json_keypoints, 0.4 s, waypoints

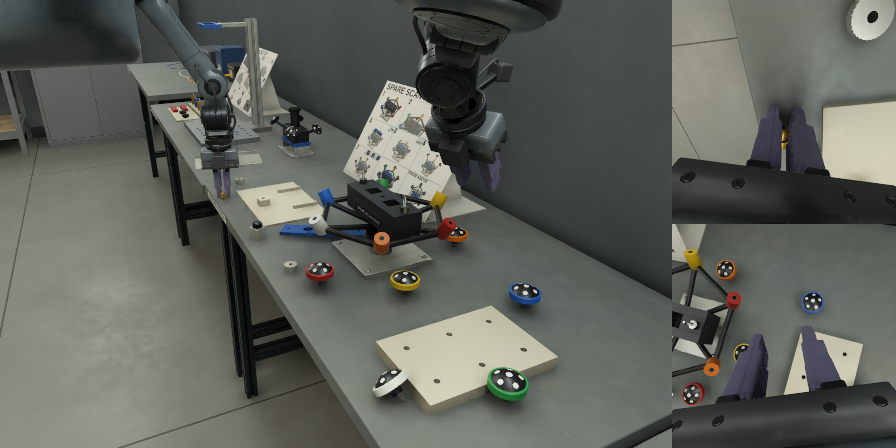R 529 -184 265, 51 26 -82, 45 -89 0, 36. L 278 554 13, -1 -4 -100, 97 -26 0, 12. Base. Camera 53 -768 531, 35 83 -43, 92 -39 0
{"right": {"points": [467.5, -215.3, 363.6, 516.6, -159.4, 265.4, 541.7, -209.4, 265.4]}, "left": {"points": [279.1, 558.7, 132.4, 293.2, 550.1, 12.5, 262.6, 558.3, 12.5]}, "base": [0.0, 0.0, 0.000]}

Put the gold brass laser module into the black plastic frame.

{"right": {"points": [467.9, -215.9, 364.5, 517.0, -160.1, 266.2, 542.2, -210.1, 266.3]}, "left": {"points": [279.9, 557.4, 145.4, 288.1, 550.3, 25.5, 268.8, 555.5, 25.5]}, "base": [0.1, -0.1, 0.000]}
